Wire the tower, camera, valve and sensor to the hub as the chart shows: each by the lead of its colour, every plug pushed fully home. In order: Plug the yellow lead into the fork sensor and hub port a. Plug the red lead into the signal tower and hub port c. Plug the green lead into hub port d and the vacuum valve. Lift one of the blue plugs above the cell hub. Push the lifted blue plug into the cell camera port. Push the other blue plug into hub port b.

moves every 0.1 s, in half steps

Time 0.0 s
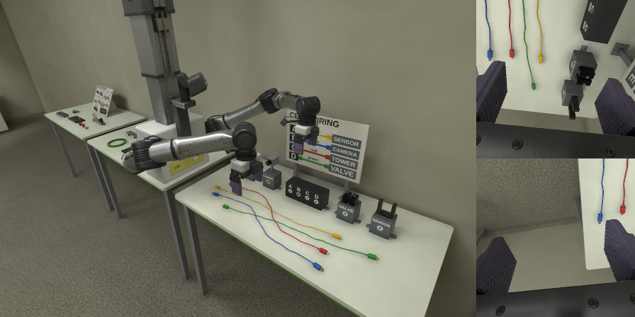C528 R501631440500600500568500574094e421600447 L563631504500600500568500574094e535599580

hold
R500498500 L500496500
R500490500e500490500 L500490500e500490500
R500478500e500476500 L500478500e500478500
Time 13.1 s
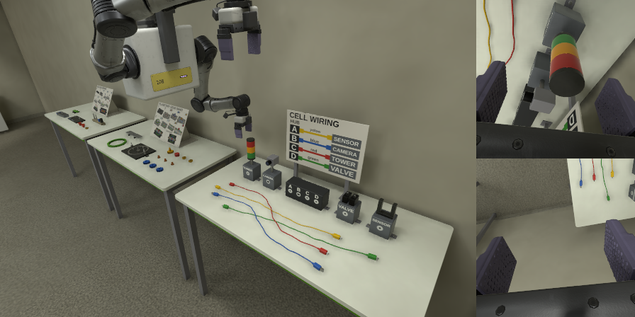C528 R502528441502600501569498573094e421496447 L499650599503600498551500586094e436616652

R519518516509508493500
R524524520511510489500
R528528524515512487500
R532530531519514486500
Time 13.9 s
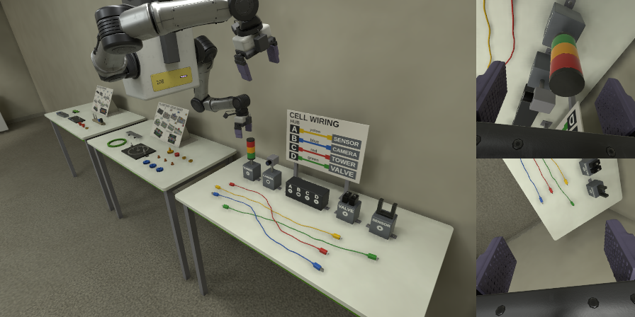C528 R517540455527593527580463547094e423507443 L499650599503600498551500586094e436616652

R542526552540530481500e502558480
R542522554545534484500
R542514556553536486500
R540506553559538487500
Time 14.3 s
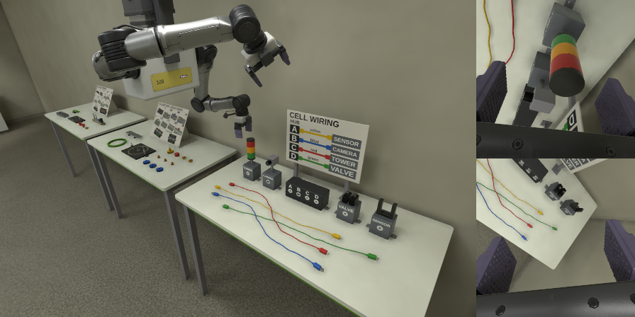C528 R526544467547574548582443508094e424519440 L499650599503600498551500586094e436616652

R536500551565540489500e493568483
R534492547573542494500e491576485
R531486539579540496500e495576490
R526478530585538497500e489580491 Le500502500
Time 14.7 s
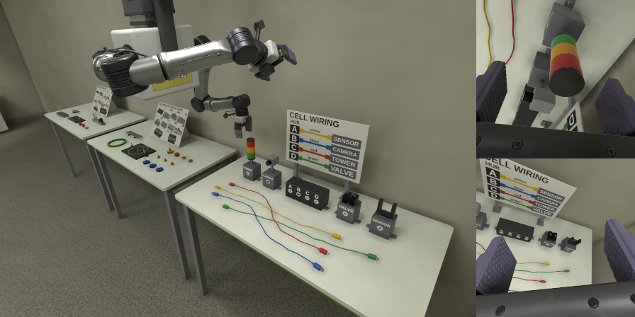C528 R533542476567540563573452452094e423534437 L499650599503600498551500586094e436615652

R518476522592538500500e488590495
R513474509596534504500e484590499
R506478497598530504500e484596505
R499486488598526504500e481602510
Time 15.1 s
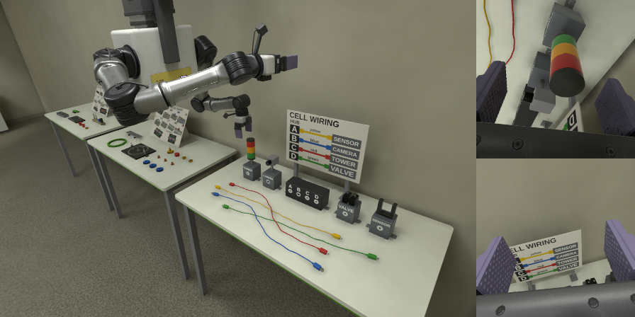C528 R536536478582496557557504418094e420553436 L498650599503600498551500586094e436616652

R492494479594522502500
R487506469590520501500
R481516460588520503500
R478528454586520505500
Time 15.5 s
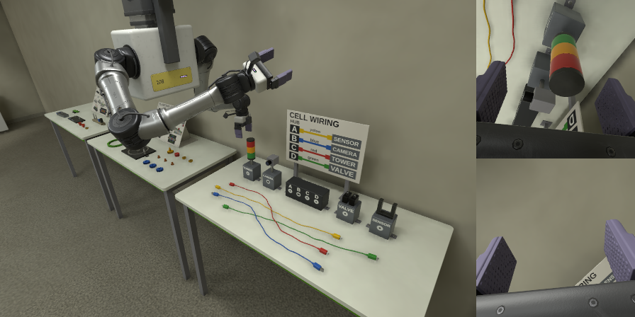C528 R532538470590467529544559432094e415574441 L499650599503600498551500586094e436616652

R473540444586520505500
R465554437586520505500
R457568432584522507500
R450580430584524509500
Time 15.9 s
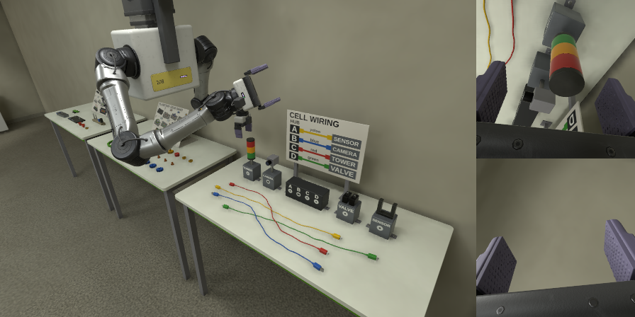C528 R524551456593465491532592477094e407596451 L499650599503600498551500586094e436616652

R442592429582524509500
R433606432581526511500
R425616440579528513500
R416620447577528512500
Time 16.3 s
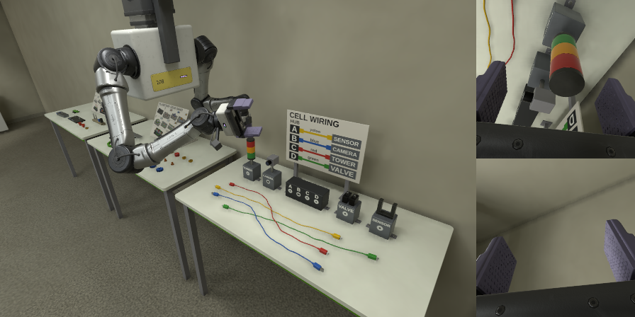C528 R508575442590489458525592530094e394612464 L499650599503600498551500586094e436616652

R409626456575530512500e438558575
R400628468571530514500e437554579
R393628481569530514500e433544577
R386626491567532516500e432536575
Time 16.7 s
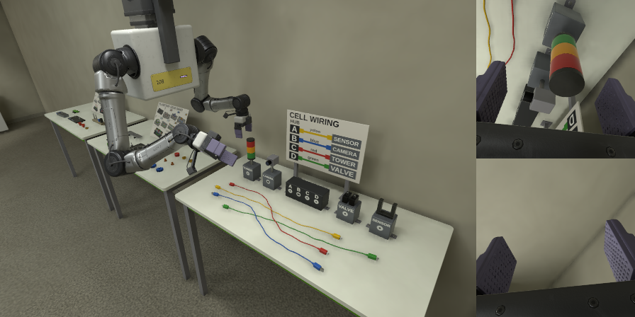C528 R485603436578526442529567569094e379623480 L498650599503600498551500586094e436616652

R383618502563532515500e432528573
R379612512559532515500e430522571
R376604520555530517500e432514571
R375594528553530518500e434508569
